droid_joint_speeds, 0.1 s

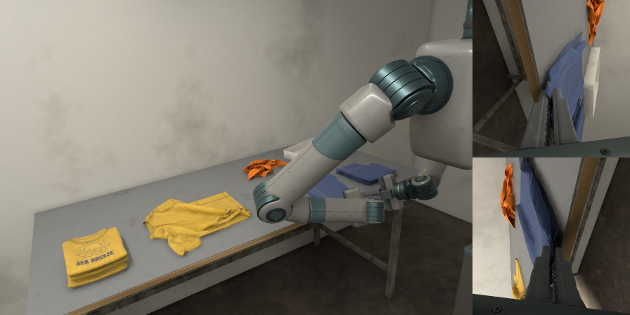R joints 42 30 -119 121 -44 -83 20, 430 -28 25, 84 37 -39, -41 -1 -91, 6. L joints 37 34 -114 123 -47 -82 18, 425 61 25, 87 -32 -38, 41 1 91, 6. Torso joints 811. Base. Camera -430 899 665, 85 -40 -34, -45 -89 -8

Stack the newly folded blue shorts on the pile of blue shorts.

[0.15, 0.02, 0.00, 0.29, 0.24, -0.13, -0.09, 0.96, 0.20, 0.02, 0.03, 0.34, 0.44, -0.14, -0.21, 0.96, -0.001, 0.003, 0.000, 0.00]
